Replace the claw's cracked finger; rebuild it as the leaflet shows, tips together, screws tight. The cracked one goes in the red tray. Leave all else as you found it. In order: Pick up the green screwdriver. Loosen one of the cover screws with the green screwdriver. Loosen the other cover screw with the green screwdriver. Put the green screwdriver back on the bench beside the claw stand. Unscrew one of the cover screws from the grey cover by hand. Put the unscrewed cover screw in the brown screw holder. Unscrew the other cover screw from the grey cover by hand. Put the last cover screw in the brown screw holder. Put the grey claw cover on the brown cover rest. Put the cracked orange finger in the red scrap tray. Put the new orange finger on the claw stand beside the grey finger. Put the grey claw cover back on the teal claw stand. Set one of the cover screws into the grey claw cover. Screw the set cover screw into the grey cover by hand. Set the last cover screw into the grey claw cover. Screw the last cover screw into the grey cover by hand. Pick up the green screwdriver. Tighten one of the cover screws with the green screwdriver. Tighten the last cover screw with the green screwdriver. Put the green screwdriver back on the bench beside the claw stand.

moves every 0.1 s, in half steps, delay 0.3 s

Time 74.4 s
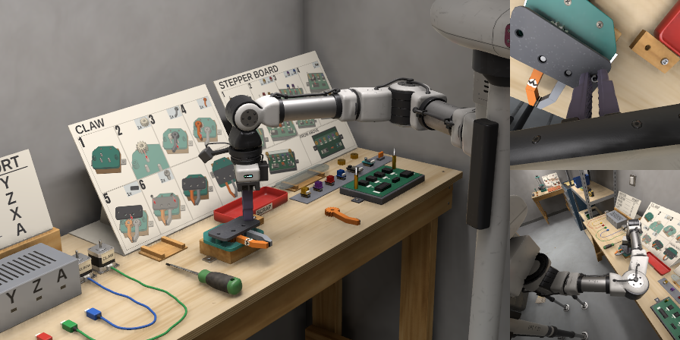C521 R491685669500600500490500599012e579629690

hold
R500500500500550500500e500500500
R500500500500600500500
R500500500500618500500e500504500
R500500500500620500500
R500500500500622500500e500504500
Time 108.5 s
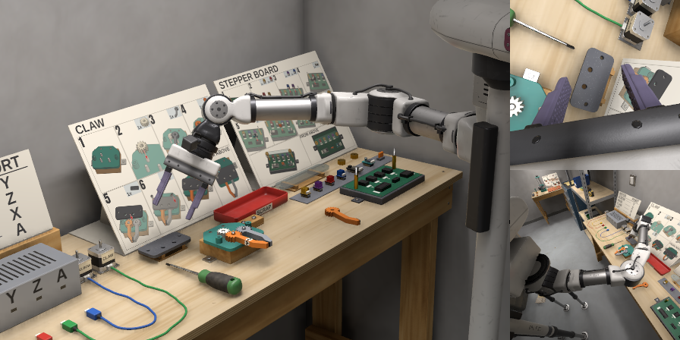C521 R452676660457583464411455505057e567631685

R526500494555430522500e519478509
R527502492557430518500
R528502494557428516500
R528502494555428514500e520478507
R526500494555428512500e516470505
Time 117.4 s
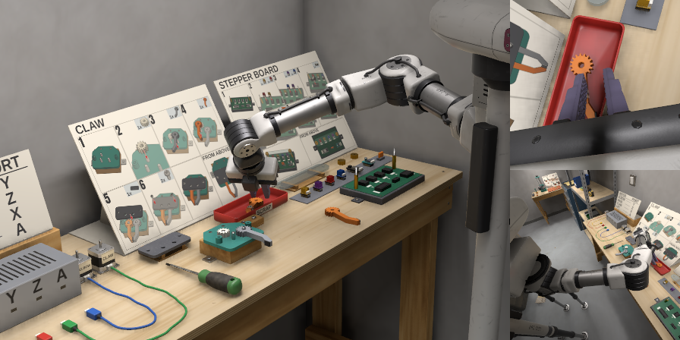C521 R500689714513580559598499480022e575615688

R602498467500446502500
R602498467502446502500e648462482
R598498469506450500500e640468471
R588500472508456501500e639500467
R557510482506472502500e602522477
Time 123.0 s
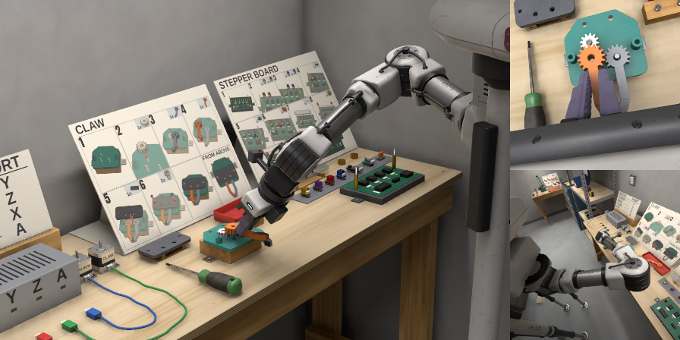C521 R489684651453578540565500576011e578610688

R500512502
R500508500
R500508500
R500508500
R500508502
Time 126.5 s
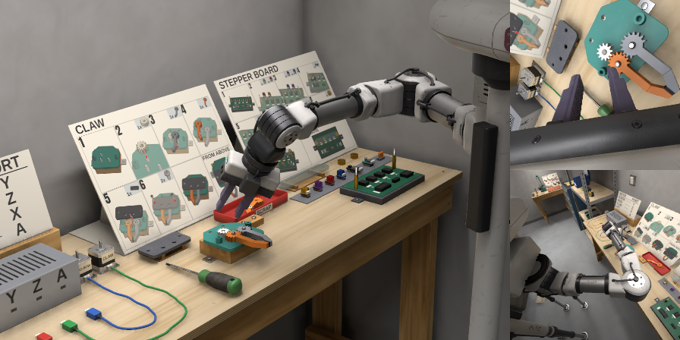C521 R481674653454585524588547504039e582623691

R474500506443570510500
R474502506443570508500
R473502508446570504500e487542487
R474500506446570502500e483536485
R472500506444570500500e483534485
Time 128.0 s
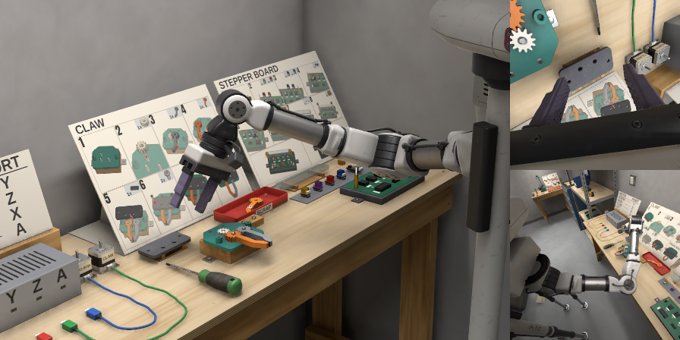C521 R459674658456587478438452438068e570655680

R474498506448568472500e475496486
R474498506448566470500e475492486
R474502506448564468500e473494484
R474516506450560467500e475500480
R478534506456554469500e477506482
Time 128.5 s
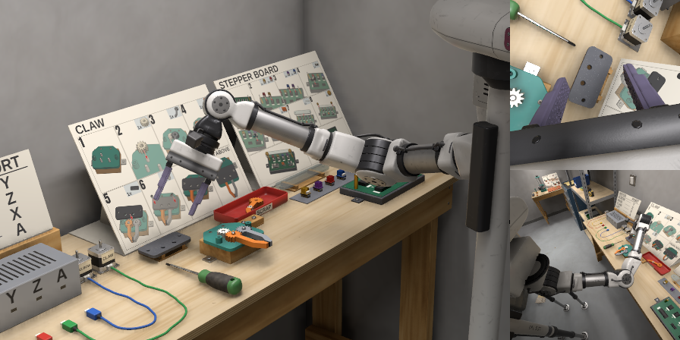C521 R452674660457583464410456506068e562656675

R484552505468538476500
R492562503481522487500
R496558500492510493500
R498544500498504498500
R500524500
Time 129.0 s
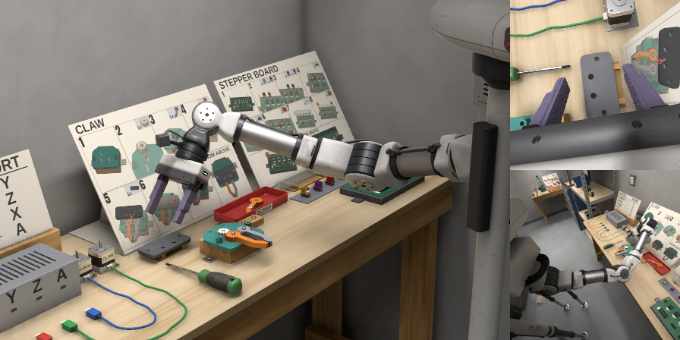C521 R446682662459577451422498563068e556657671

hold
hold
hold
R498514498
R498530496500500502500
R498532496
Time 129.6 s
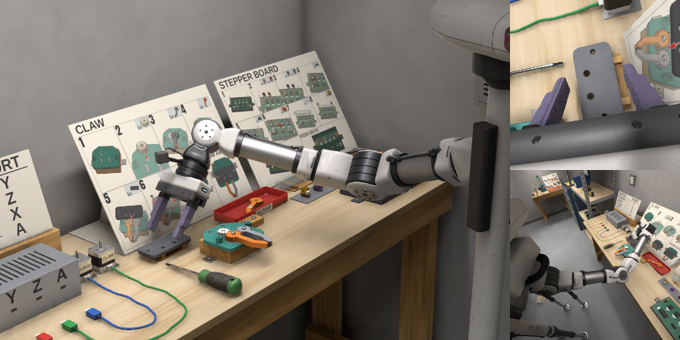C521 R446690662459577451424500565068e556661669

R500524500
R500512500
hold
hold
R500500500502500500472
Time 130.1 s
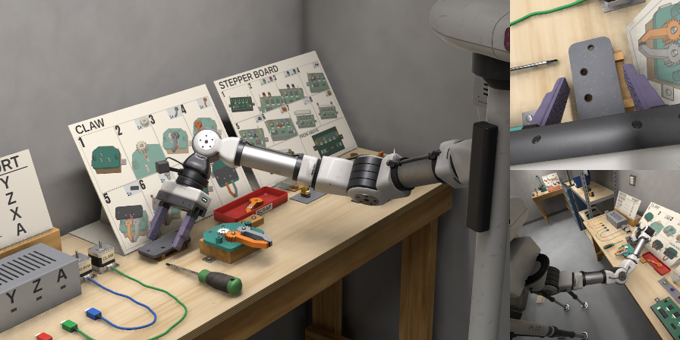C521 R446695661458576451424500565068e557664667

hold
R500500500500500500500
hold
hold
hold
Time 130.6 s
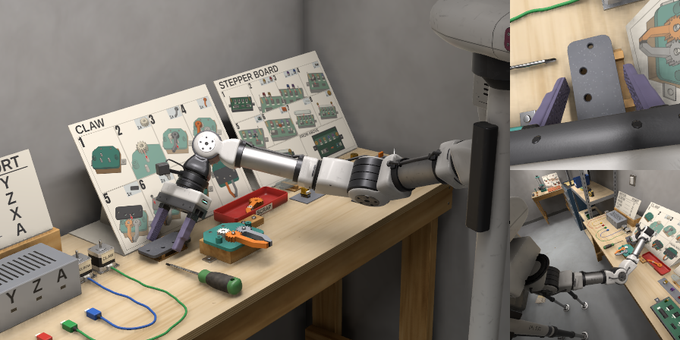C521 R446696661458577452424499565068e557664667

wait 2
R502478500
R504454500
R518434499e513482521
R536428498e528488528
R568440497e552512532
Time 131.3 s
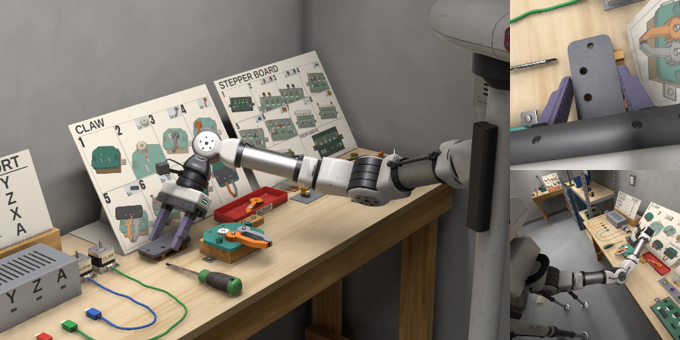C521 R446695661458577451424499565055e557664668

R595460494e574536529
R613480494e589552524
R617496492e591556514
R603510493
R579518493500498498500
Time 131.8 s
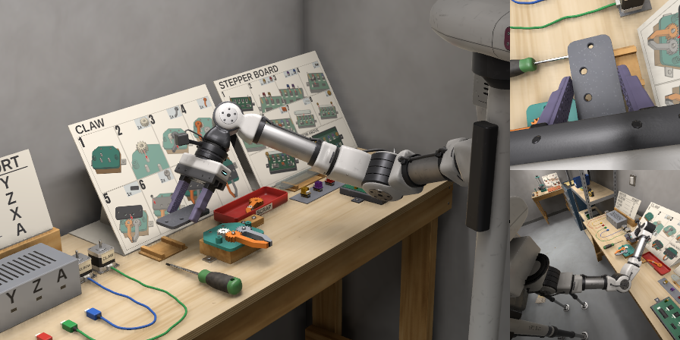C521 R459679660457577452424499566055e568665675

R546528495
R520532497
R504522500
hold
hold
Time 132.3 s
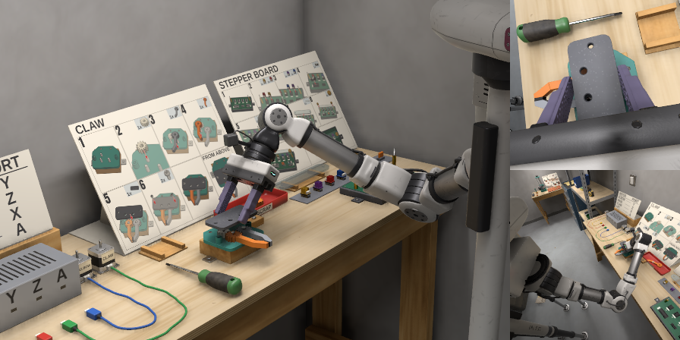C521 R483681659457577452424499565055e587678675

hold
R500502498
R500506498
R500508500
R500508500500502500500
R502508500
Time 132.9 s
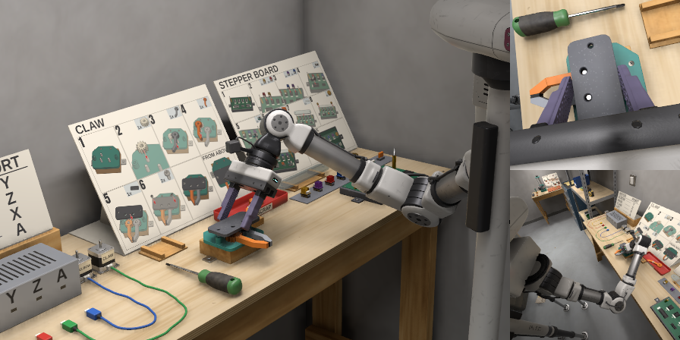C521 R483684659458577452424499565055e587679674

R502508500
R500506500
hold
hold
R500502500500500500519
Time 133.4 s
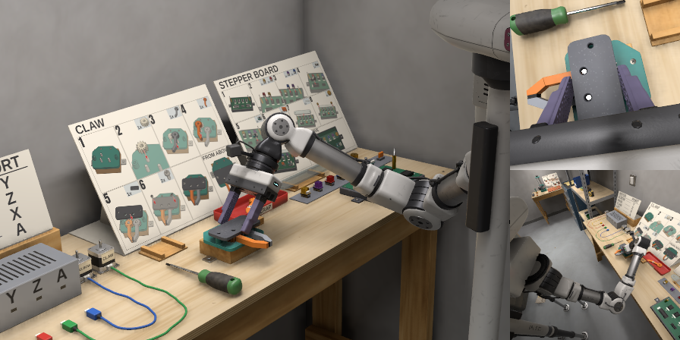C521 R483686659457577452424499566055e588681673

hold
hold
hold
hold
hold
hold
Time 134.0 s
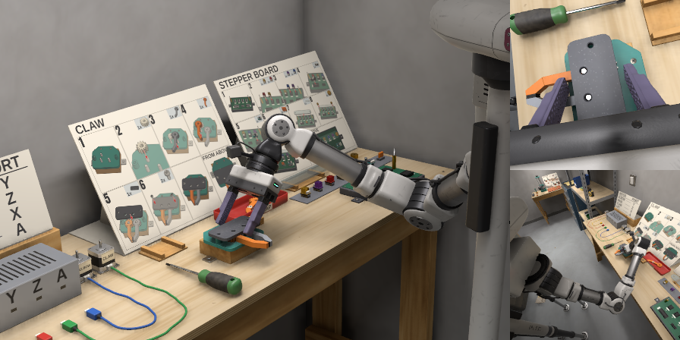C521 R483686659457577452424499566074e588681673

hold
R500480500
R500458500502496500500
R502446504512484507500
R501450510523468516500
R503470516536442527500e492458526
R503492520548422535460e496462524
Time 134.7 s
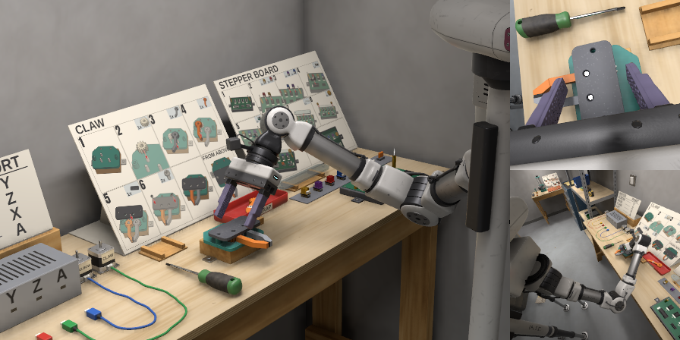C521 R483681659458577452423498564074e587679675

R503502522552412536460e499466520
R502502524552410536460e497466518
R504502524550408533460
R504502524548406531464
R504502522546404529500
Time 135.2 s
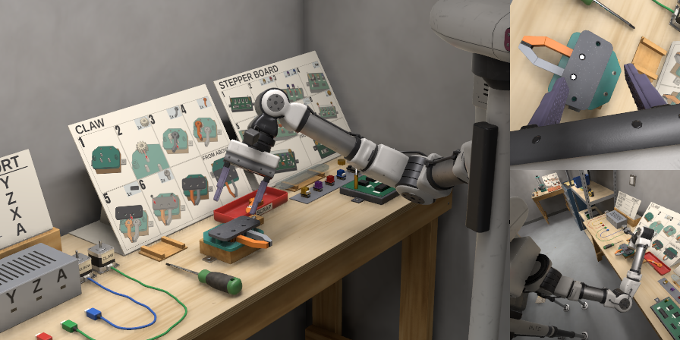C521 R484676664464584459408460498063e585669681

R504502522546402527500e493466514
R504502522545402523500e495460516
R504500524541400521500e495462514
R504502524537398521500e495466512
R502502524537398519500
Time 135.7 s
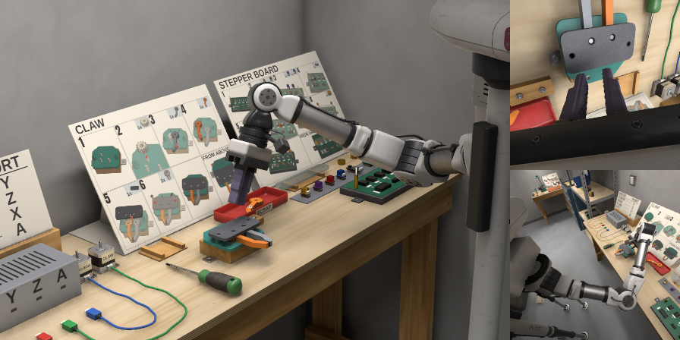C521 R485676670473591469462460416020e584661684

R502502524535398516500
R503500522533396512500
R504500524531394510500e491464507
R504500524530394508500e493462508
R506500524526392506500e494466506
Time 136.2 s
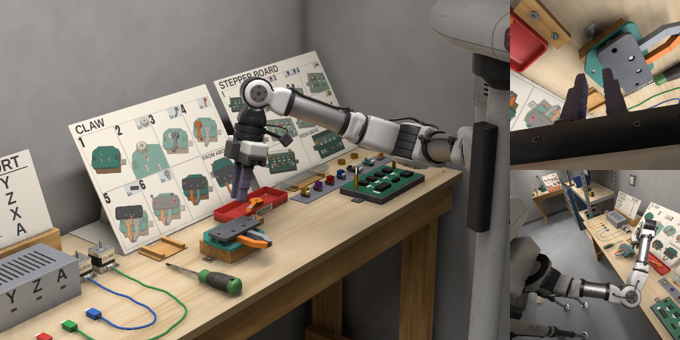C521 R486677677482596479554492416020e582652687

R504502524524392504500e492470503
R502502524522392501500e490474501
R504502522520392499500e490474501
R504514522518396497500e492478501
R503532522514406495500e496488500
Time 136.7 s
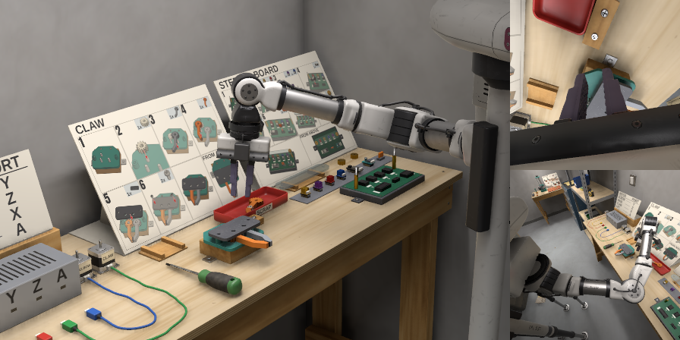C521 R487677683492599490600508500020e580643689

R501552516510432495500
R501564508506460496500
R502560504502482498500
R500546502500494500500
R500526500
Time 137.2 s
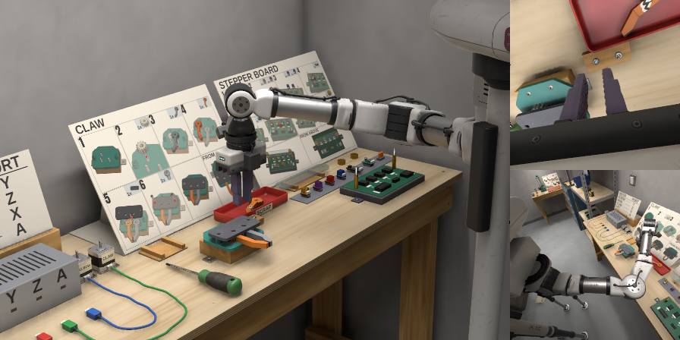C521 R488685688500600500569500573020e578639688

hold
hold
hold
R500506500
R498510498
R498512498
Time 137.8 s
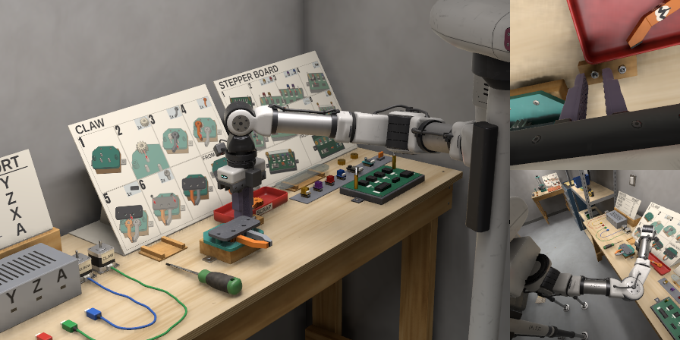C521 R488694689500600500565500576020e578644688

R500508500
hold
R500502500
R500500500500498502480
R500500500
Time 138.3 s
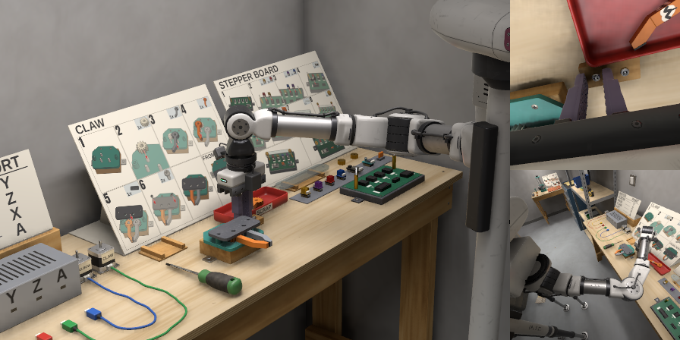C521 R488696688500600500565500576020e578645687

R500500500500500500500
hold
hold
hold
hold
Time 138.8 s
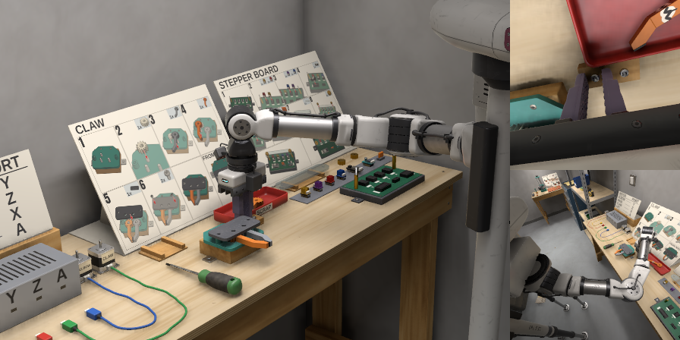C521 R488696689499600500564501576012e579645688

hold
R500490500
R500478500
R500468500
R500462498
R502448494500496500500e500468506
R503438486500486500500
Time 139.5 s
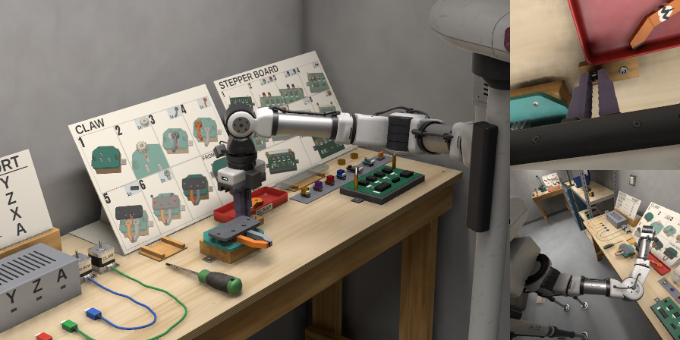C521 R488694689500600500565500576009e578644688

R507446460500460500500
R511466431500432500500e504464506
R513486421500422500500e506464506
R513496427500428498500e502482502
R507510450500452500500
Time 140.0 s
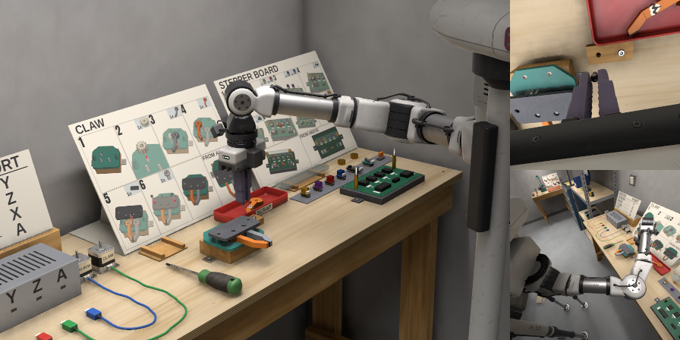C521 R489680684499600500553500585009e578638689

R504518476498478500500
R502514494
R500506500
R500502500500500500500
R500500500
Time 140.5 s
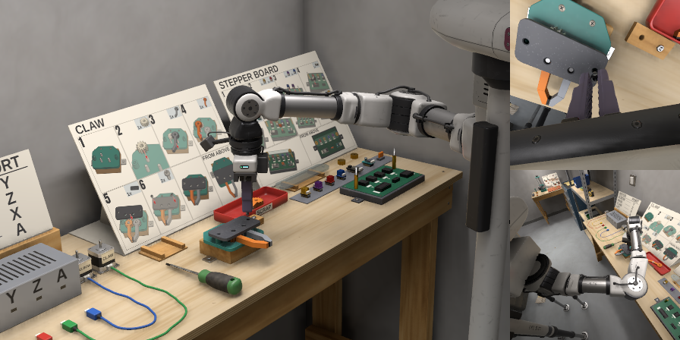C521 R491680669499600500505500600009e579634689

R500500500500498500500
R500502502502492500500
R502504500502486500500
R502506500500482498500
R502508500500482498500
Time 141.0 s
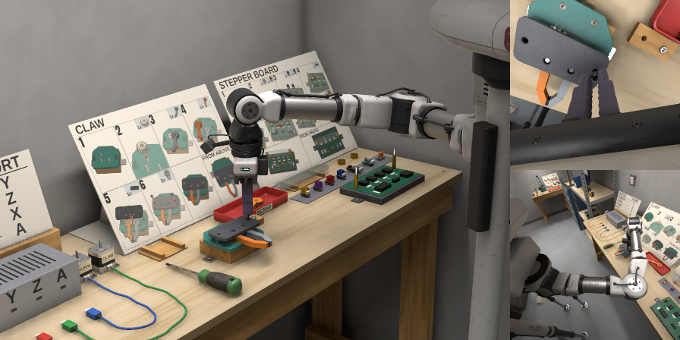C521 R491681669499600499503501600009e579635689

R502508500
R500510500
R500510500
R500508500
hold
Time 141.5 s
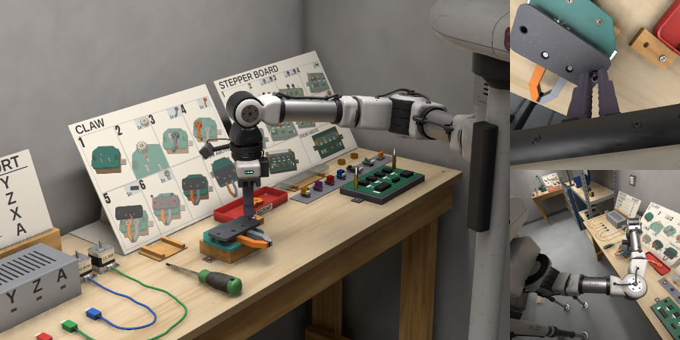C521 R492683669500600500490500600009e579635689

hold
R500502500500548500500e502504500
R500502498500598500500
R500502498500620500500e498512498
R500502498500622500500
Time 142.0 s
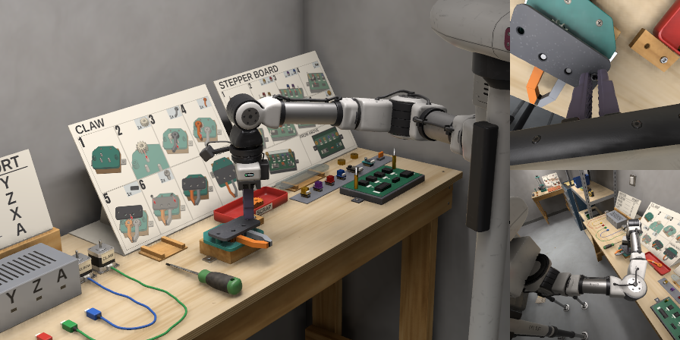C521 R492684669500600500490500600009e579636689

R500502500500622500500e498510498
R500502500500622500500
R498502500500622500500e500510498
R498502500500622500500e498496500
R500502500500622500500e500486502
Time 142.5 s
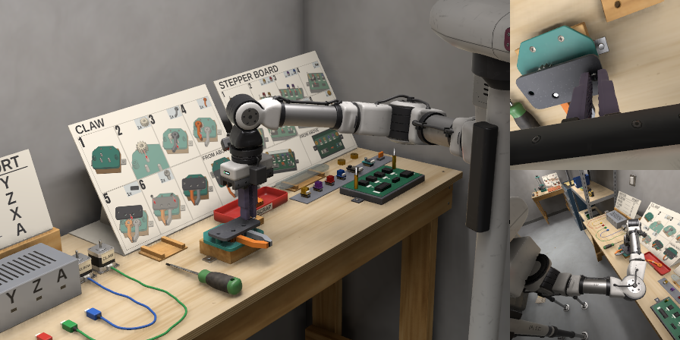C521 R492684669500600500572500569009e579639689

R500504502500622500500e502492502
R500504502500620500500
R500504502500620500500
R500504502498622500500e502512498
R500504502498622500500e504492502
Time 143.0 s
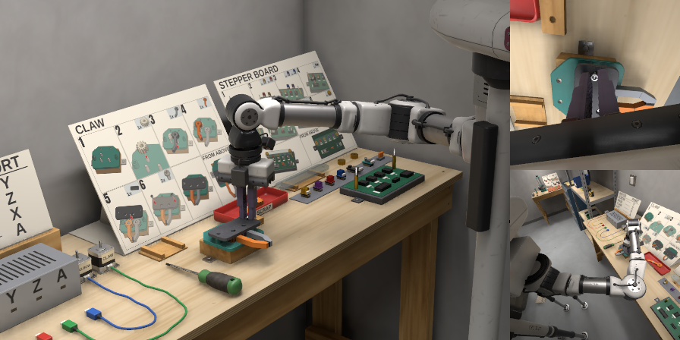C521 R491684669500600501589500454009e578638689

R502504502500620500500e504484504
R502504502500620500500
R502504502500622500500e498510498
R502504502500622500500
R502504502498620500500e500510498
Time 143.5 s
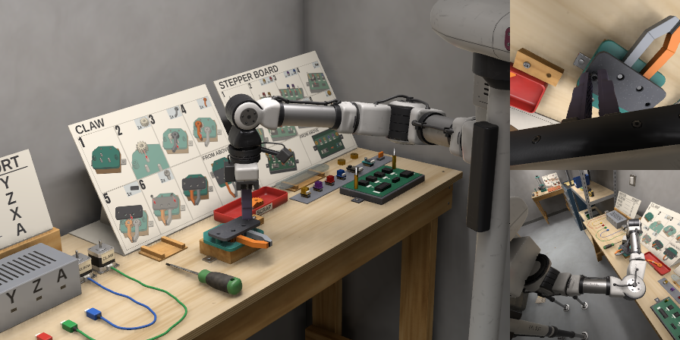C521 R491684669500600500508500400009e578638689

R502504500498620500500e506486504
R504504500500622500500e504484504
R504504500500622500500
R504504500500620500500e500514498
R502504500500620500500
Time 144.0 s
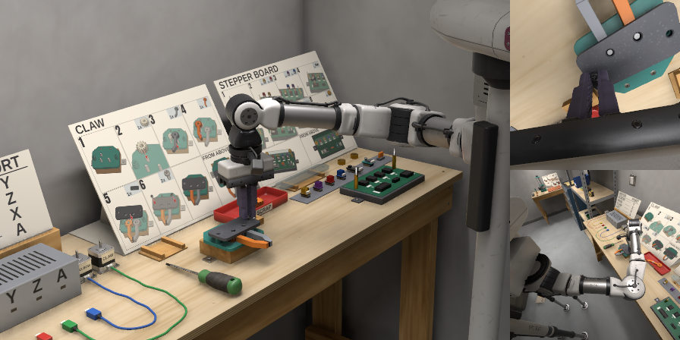C521 R491684669500600500409500460009e578639689

R502504498500620500500e502514498
R502504498498614500510
R502504500498572500508
R502504500500526500500
hold
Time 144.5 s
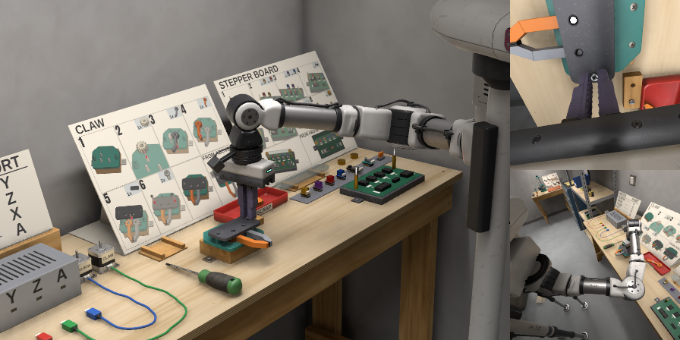C521 R492684669500600501424499565009e578641688

hold
hold
hold
hold
R498498500500450500500e498488502
